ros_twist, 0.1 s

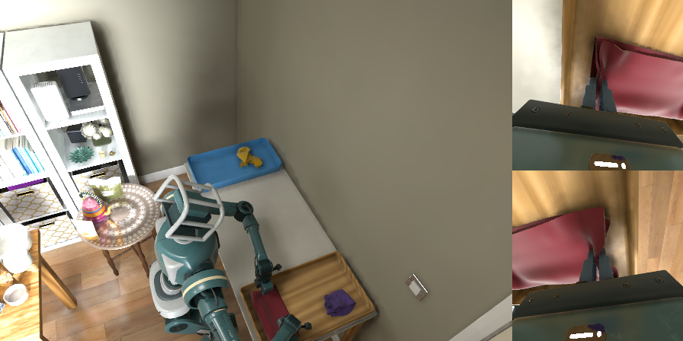R 338 -386 794, -1 10 -99, 3 -99 -10, 7. L 331 -161 794, 0 -10 -100, 3 -99 10, 7. Base. Camera -38 -810 2451, 27 62 -73, 93 -36 4

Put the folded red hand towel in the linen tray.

right_twist: {linear: {x: -0.002, y: -0.023, z: -0.002}, angular: {x: -0.13, y: -0.06, z: 0.00}}
right_gripper: {position: 0.024}
left_twist: {linear: {x: -0.002, y: 0.013, z: -0.002}, angular: {x: 0.18, y: 0.09, z: 0.00}}
left_gripper: {position: 0.022}
cmd_vel: {linear: {x: 0.000, y: 0.000}, angular: {z: 0.00}}
